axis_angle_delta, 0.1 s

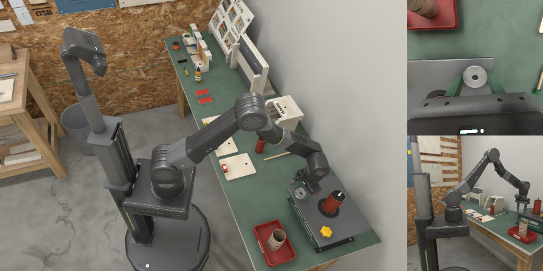R 653 26 135, 0 0 -100, -48 88 0, 55. Base. Camera 288 -621 1288, -7 61 -79, 99 13 2

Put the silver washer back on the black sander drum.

position: 0.0 0.0 0.9; rotation: -0.01 0.05 1.00 1.5; gripper: 5.0
base: 0.0 0.0 0.0
